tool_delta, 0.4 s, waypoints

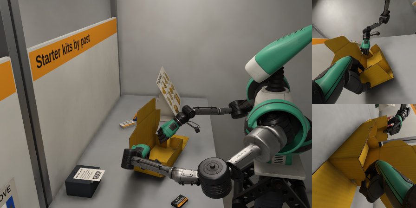R 29 769 1333, -53 79 31, -51 0 -86, 0, tips 17 36 106, 20 50 107, 6 45 62, -10 43 56, -22 42 51. L -43 708 1046, 7 90 43, -25 44 -86, 23, tips 15 -21 125, 15 -75 126, 6 -43 74, -10 -40 66, -21 -39 60. Base. Camera 809, 0 38 92, 100 0 0

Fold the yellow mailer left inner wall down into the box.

R501498505500500500500t503518490i503485489m500500500r500499500l500500500 L501494507503501502477t503467489i505535488m500500497r500500498l500500498
